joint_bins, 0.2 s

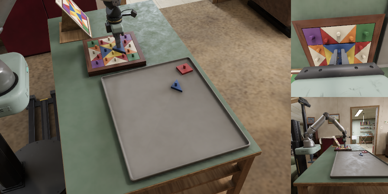R joints -18 40 -2 98 2 42 16, 563 149 57, 0 0 -100, -2 -100 0, 11. Torso joints 484. Base. Camera 394 -947 800, 18 68 -71, 95 -30 -5

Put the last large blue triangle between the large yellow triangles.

128 128 128 128 128 128 127 0 128 128 128 128
